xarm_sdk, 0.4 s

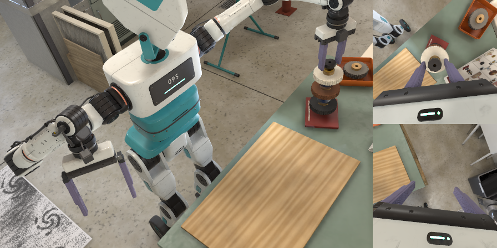R 367 -443 340, 31 -14 -94, -42 -91 0, 128. L 474 477 272, 0 0 -100, 39 92 0, 60. Camera 982 -548 1166, -57 39 -72, 68 72 -15
right.set_servo_cartesian([367.3, -442.5, 339.6, -180.0, -20.0, -24.8])
right.set_gripper_position(850)
left.set_servo_cartesian([473.7, 476.8, 272.3, -179.9, -0.1, 157.1])
left.set_gripper_position(397)

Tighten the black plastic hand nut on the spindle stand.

right.set_servo_cartesian([367.4, -442.7, 339.8, -180.0, -20.0, -24.8])
left.set_servo_cartesian([474.1, 476.8, 272.4, -179.9, -0.1, 157.0])
left.set_gripper_position(146)
